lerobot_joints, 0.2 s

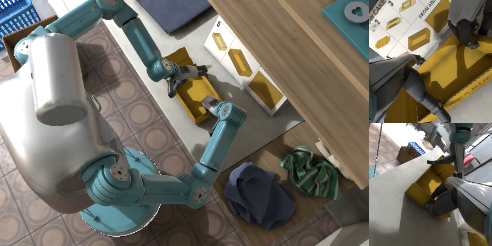R joints 46 23 -33 86 71 -85 -56, 498 -113 832, 0 3 -100, 2 100 3, 0, tips 15 40 122, 17 55 123, 6 45 63. L joints 96 17 -115 104 40 -69 102, 501 34 837, 0 0 -100, -100 6 0, 96, tips 15 33 109, 21 -122 114, 4 -123 115. Torso joints 281. Base. Camera 173 -546 2155, 16 32 -93, 83 -55 -5
{"right_j1.pos": 45.5, "right_j2.pos": 22.9, "right_j3.pos": -33.0, "right_j4.pos": 85.6, "right_j5.pos": 70.7, "right_j6.pos": -84.8, "right_j7.pos": -56.1, "right_grip.pos": 0, "right_thumb_x.pos": 15.5, "right_thumb_y.pos": 39.7, "right_thumb_z.pos": 122.2, "right_index_x.pos": 16.5, "right_index_y.pos": 54.7, "right_index_z.pos": 122.7, "right_middle_x.pos": 6.4, "right_middle_y.pos": 44.6, "right_middle_z.pos": 63.3, "left_j1.pos": 95.5, "left_j2.pos": 17.4, "left_j3.pos": -115.2, "left_j4.pos": 104.2, "left_j5.pos": 40.0, "left_j6.pos": -68.7, "left_j7.pos": 102.4, "left_grip.pos": 100, "left_thumb_x.pos": 15.1, "left_thumb_y.pos": 33.4, "left_thumb_z.pos": 109.0, "left_index_x.pos": 20.7, "left_index_y.pos": -121.5, "left_index_z.pos": 114.1, "left_middle_x.pos": 4.4, "left_middle_y.pos": -122.7, "left_middle_z.pos": 114.6, "t1.pos": 280.8, "forward.pos": 0.0, "left.pos": 0.0, "turn_left.pos": 0.0}

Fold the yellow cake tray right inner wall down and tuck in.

{"right_j1.pos": 46.0, "right_j2.pos": 22.5, "right_j3.pos": -33.6, "right_j4.pos": 85.5, "right_j5.pos": 70.1, "right_j6.pos": -85.1, "right_j7.pos": -55.4, "right_grip.pos": 0, "right_thumb_x.pos": 16.5, "right_thumb_y.pos": 48.7, "right_thumb_z.pos": 119.2, "right_index_x.pos": 17.5, "right_index_y.pos": 47.7, "right_index_z.pos": 119.7, "right_middle_x.pos": 6.4, "right_middle_y.pos": 45.4, "right_middle_z.pos": 62.5, "left_j1.pos": 95.2, "left_j2.pos": 17.2, "left_j3.pos": -115.4, "left_j4.pos": 104.2, "left_j5.pos": 39.4, "left_j6.pos": -68.8, "left_j7.pos": 102.8, "left_grip.pos": 100, "left_thumb_x.pos": 15.8, "left_thumb_y.pos": 29.8, "left_thumb_z.pos": 111.3, "left_index_x.pos": 20.9, "left_index_y.pos": -117.4, "left_index_z.pos": 116.3, "left_middle_x.pos": 4.4, "left_middle_y.pos": -122.7, "left_middle_z.pos": 114.7, "t1.pos": 280.7, "forward.pos": 0.0, "left.pos": 0.1, "turn_left.pos": 0.0}
